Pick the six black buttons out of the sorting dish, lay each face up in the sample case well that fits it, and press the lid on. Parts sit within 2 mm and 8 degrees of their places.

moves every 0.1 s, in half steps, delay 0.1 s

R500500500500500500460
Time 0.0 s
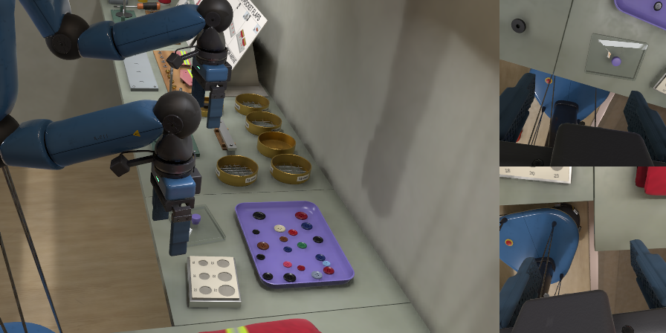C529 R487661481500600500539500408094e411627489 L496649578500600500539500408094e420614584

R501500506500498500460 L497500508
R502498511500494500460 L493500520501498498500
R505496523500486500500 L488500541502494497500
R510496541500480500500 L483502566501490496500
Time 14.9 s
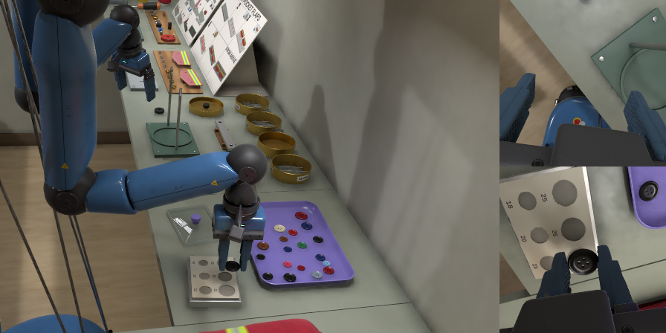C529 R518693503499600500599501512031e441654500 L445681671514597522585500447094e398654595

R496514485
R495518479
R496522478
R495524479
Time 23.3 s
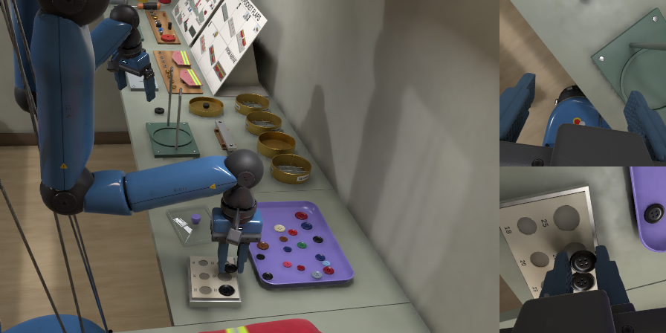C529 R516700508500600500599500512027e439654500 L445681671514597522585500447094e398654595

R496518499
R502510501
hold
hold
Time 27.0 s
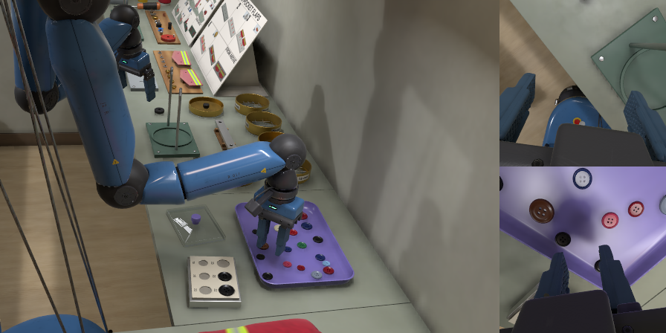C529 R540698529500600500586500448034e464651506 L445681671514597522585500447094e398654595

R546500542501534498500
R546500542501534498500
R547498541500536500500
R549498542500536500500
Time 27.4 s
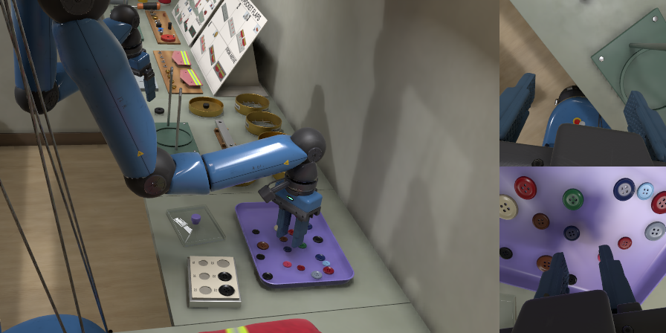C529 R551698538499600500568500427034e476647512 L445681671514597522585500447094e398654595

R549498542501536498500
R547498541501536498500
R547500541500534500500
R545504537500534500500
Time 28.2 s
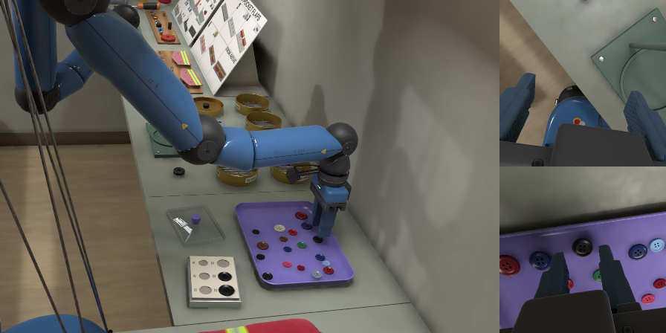C529 R569702554499600500525500403034e496634523 L446681671514597522585500447094e398654595

hold
hold
R500500500
hold
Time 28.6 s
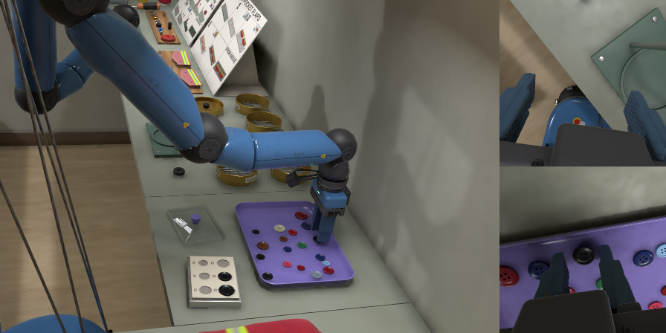C529 R569705554500600500523500403034e496633523 L445681671514597522585500447094e398654595

hold
R500500500
R498504499
R498510499
R498514499
R500512500
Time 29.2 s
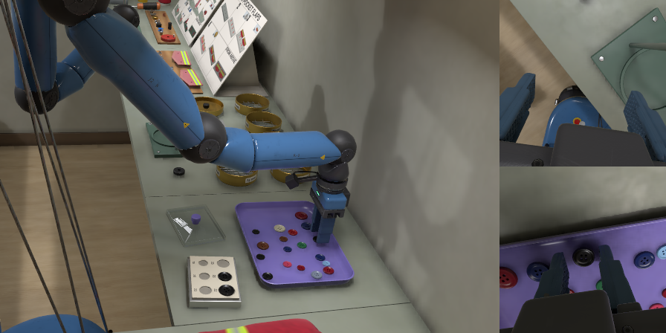C529 R569706554500600500524500403034e496633523 L445681671514597522585500447094e398654595

R500510500
R500506500
R500504500
hold
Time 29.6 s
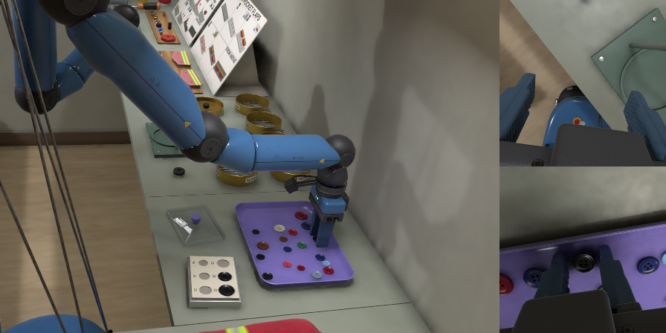C529 R569708554500600500524500403034e497633523 L445681671514597522585500447094e398654595

hold
hold
R498502499500500500497
hold
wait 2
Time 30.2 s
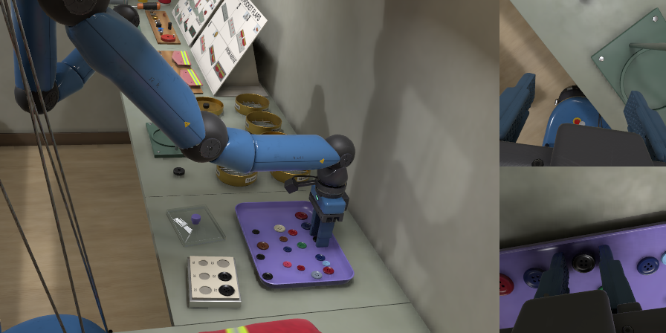C529 R569708554500600500524500403031e497633523 L445681671514597522585500447094e398654595

R500502500500500500497
hold
R501502498500500500497
hold
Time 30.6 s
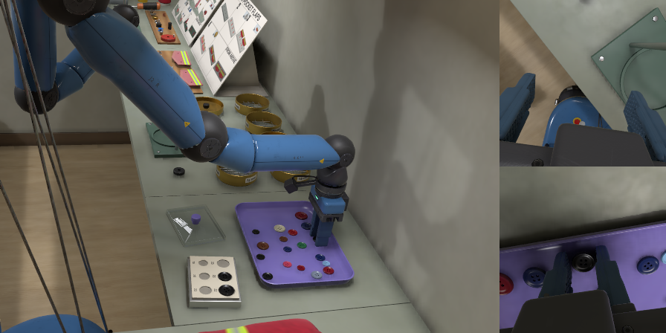C529 R569708554500600500524500403025e497633523 L445681671514597522585500447094e398654595

R500502500500500500497
hold
R500502500500500500497
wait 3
R500492500500500500497
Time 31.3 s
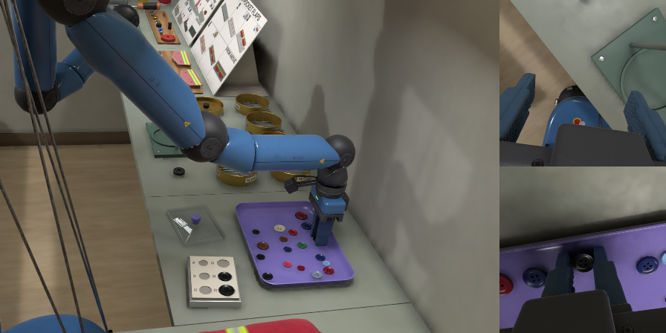C529 R569708554500600500524500403024e497633523 L445681671514597522585500447094e398654595

R498480499
R495460497
R487446494
R471458482500502500500
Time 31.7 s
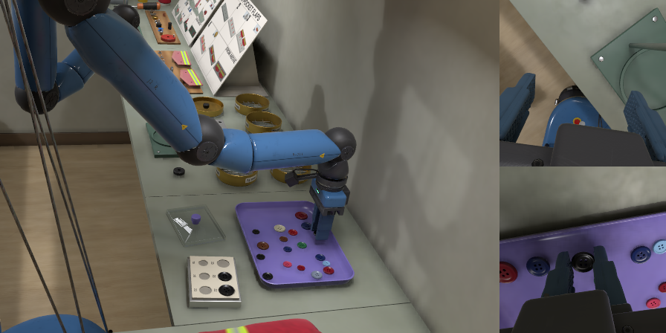C529 R568702553500600500524500403024e495634522 L446681671514597522585500447094e398654595

R451482468500504500500
R443494462499504502500
R442498464499504502500
R443500462500504500500
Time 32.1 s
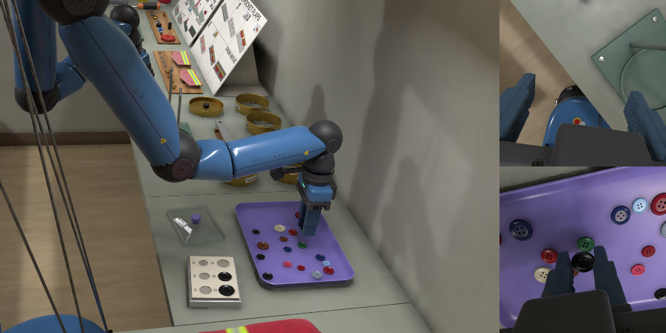C529 R558698547500600500521500402024e485642517 L445681671514597522585500447094e398654595

R443502462500504500500
R445500464499504502500
R442500464499504502500
R442500464500504500500
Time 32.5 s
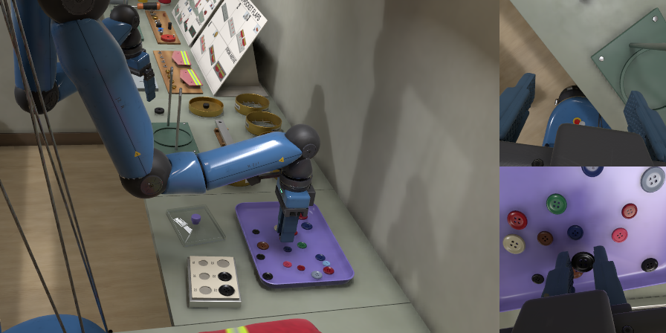C529 R546698538500600500518500402024e472649511 L445681671514597522585500447094e398654595

R443502462500504500500
R443502462499504502500
R442500464499504502500
R444500465500504500500
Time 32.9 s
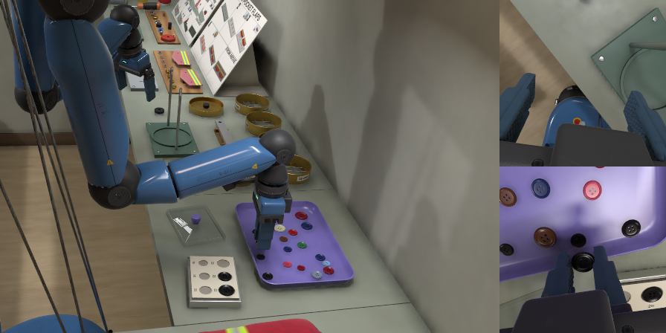C529 R533698530500600500515500401024e459653506 L445681671514597522585500447094e398654595

R445500464500504500500
R445500464
R447502465499502502500
R456514472499504502500
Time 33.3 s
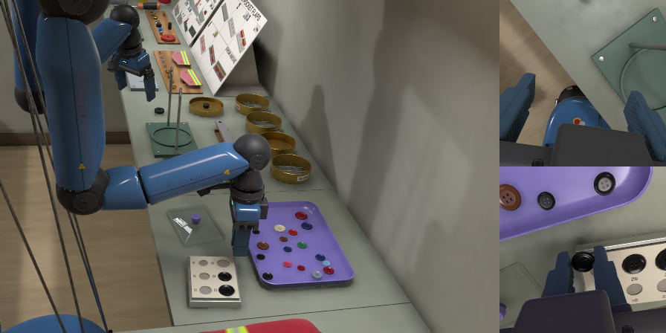C529 R520698522501600500513500401024e446654501 L445681671514597522585500447094e398654595

R469524481
R484524488
R495518497
R500510500
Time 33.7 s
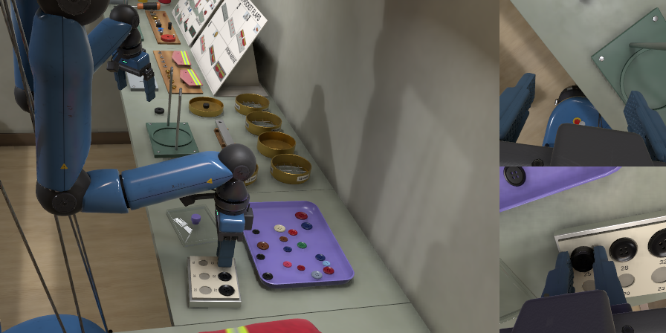C529 R514702518500600500511500401024e438654499 L445681671514597522585500447094e398654595

hold
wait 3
R500502500
hold
hold
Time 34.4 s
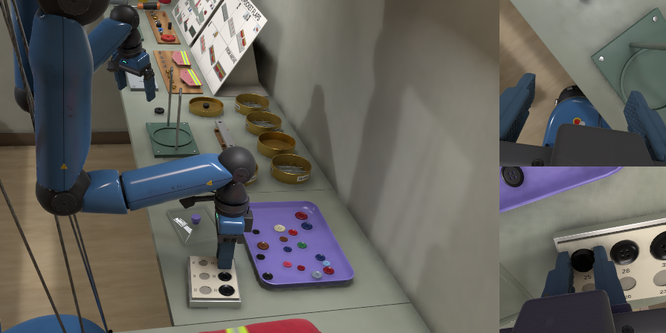C529 R515703518500600500511500401024e438654499 L445681671514597522585500447094e398654595

R498500499
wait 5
R501500498
hold
hold
hold
R500500500500500500506
hold
hold
hold
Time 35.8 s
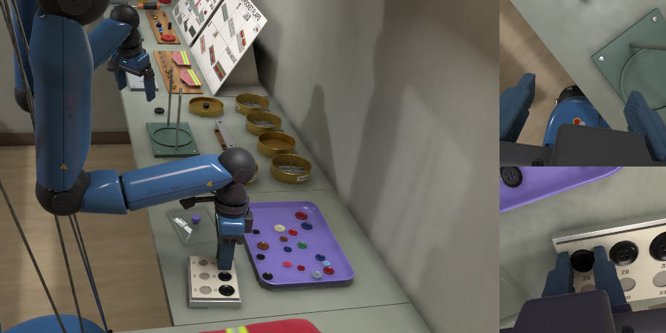C529 R515704518500600500511500401024e437654499 L445681671514597522585500447094e398654595

hold
hold
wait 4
R500490500
R503480500
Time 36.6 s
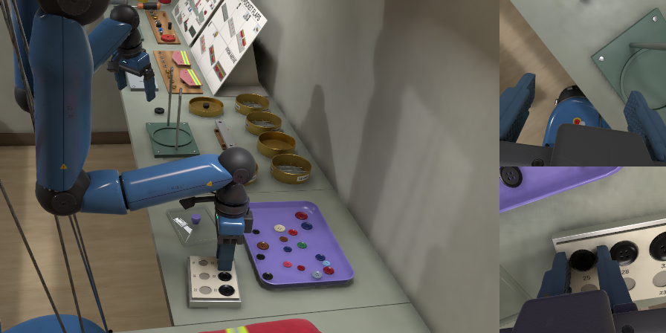C529 R515703518500600500511500401030e437654499 L445681671514597522585500447094e398654595

R526476498500496500500
R551480497500492500500
R566488497500492500500
R568496497500492500500
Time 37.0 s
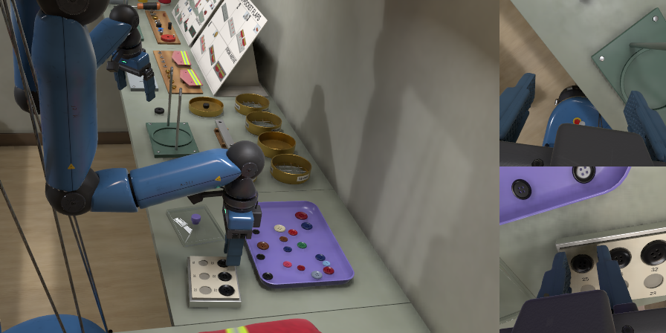C529 R520699518500600500514500401030e443654500 L445681671514597522585500447094e398654595

R571500496500492500500
R567504498500492500500
R551516497500492500500
R533526499501494498500
